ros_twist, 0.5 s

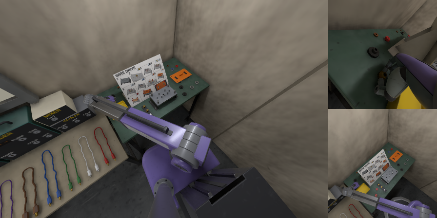R 702 300 -2, 0 1 -100, 41 -91 -1, 2, tips 18 31 105, 18 63 105, 7 33 78, -8 29 71, -16 30 61. Base. Camera 16 142 826, 45 -23 -86, -46 -89 0

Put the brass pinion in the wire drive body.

twist: {linear: {x: -0.053, y: -0.029, z: 0.109}, angular: {x: -0.02, y: 0.00, z: -0.17}}
gripper: {position: 0.000}
thumb: {thumb_x: 0.000, thumb_y: 0.000, thumb_z: 0.000}
index: {index_x: 0.000, index_y: 0.000, index_z: 0.000}
middle: {middle_x: 0.000, middle_y: -0.001, middle_z: -0.010}
ring: {ring_x: 0.000, ring_y: -0.002, ring_z: -0.007}
little: {little_x: -0.002, little_y: 0.002, little_z: -0.004}
cmd_vel: {linear: {x: 0.000, y: 0.000}, angular: {z: 0.000}}
